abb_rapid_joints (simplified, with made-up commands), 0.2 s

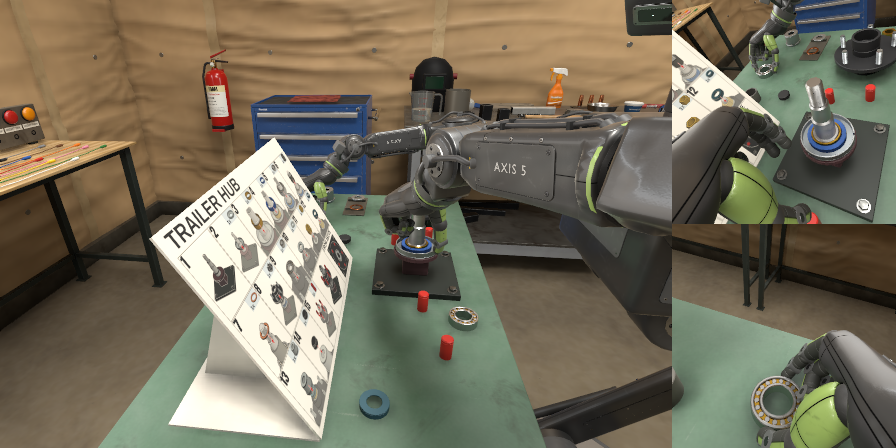R joints 83 46 -87 67 -81 41 -156, 661 -244 17, 1 48 -88, 100 1 1, 34, tips 15 13 124, 15 80 125, 6 43 74, -10 40 66, -21 39 59. L joints -52 130 61 123 113 -35 24, 387 62 134, -18 -26 -95, -70 71 -6, 57, tips 15 -12 125, 23 -85 126, 6 -84 125, -10 -40 66, -22 -39 59. Torso joints 322. Base. Camera 428 629 423, 16 -89 -43, -99 -17 -2
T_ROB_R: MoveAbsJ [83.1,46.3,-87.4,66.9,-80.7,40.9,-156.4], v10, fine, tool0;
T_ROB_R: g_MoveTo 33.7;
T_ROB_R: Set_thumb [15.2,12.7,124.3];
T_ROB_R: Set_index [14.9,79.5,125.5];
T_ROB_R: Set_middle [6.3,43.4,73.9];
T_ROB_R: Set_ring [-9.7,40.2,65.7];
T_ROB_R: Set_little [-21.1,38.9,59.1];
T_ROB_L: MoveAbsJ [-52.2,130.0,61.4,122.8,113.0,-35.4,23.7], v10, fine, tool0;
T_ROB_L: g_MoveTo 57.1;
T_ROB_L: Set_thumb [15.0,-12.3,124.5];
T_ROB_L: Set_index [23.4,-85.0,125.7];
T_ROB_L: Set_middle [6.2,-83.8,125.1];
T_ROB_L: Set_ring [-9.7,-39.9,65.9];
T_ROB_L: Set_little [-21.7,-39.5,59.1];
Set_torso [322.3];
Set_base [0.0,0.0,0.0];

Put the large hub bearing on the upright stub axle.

T_ROB_R: MoveAbsJ [83.3,46.3,-87.5,67.1,-80.8,41.0,-156.1], v10, fine, tool0;
T_ROB_R: g_MoveTo 18.1;
T_ROB_R: Set_thumb [15.1,22.8,123.2];
T_ROB_R: Set_index [15.9,67.5,123.6];
T_ROB_R: Set_middle [6.3,43.4,71.3];
T_ROB_R: Set_ring [-9.7,40.3,63.1];
T_ROB_R: Set_little [-20.1,38.9,56.1];
T_ROB_L: MoveAbsJ [-50.3,128.8,58.6,126.2,113.2,-35.2,15.5], v150, fine, tool0;
T_ROB_L: g_MoveTo 55.3;
T_ROB_L: Set_thumb [15.0,-11.3,124.5];
T_ROB_L: Set_index [23.5,-85.0,124.7];
T_ROB_L: Set_middle [6.3,-82.8,125.1];
T_ROB_L: Set_ring [-10.7,-39.9,65.9];
T_ROB_L: Set_little [-20.7,-39.5,60.1];
Set_base [0.0,-0.1,0.0];
